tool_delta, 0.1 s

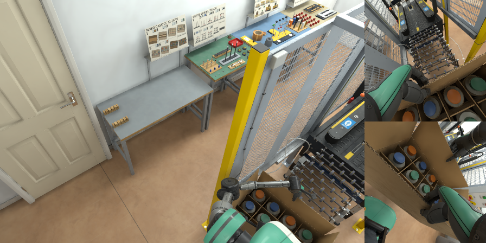R 445 1435 374, 4 95 -32, 70 20 69, 0, tips 16 41 123, 25 55 124, 6 54 124, -10 43 56, -22 42 51. L 667 1435 591, -4 96 -28, -70 -23 -67, 0, tips 15 -39 123, 22 -52 123, 5 -53 124, -10 -46 59, -22 -42 51. Base. Camera 1765, 1 78 63, 100 -1 0

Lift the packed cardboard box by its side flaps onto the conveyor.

R500497496t501533482i495486493m498481487r500500500l501499501 L501503495501500499501t508462477i498512494m500514492r500501499l500500500 B522493503
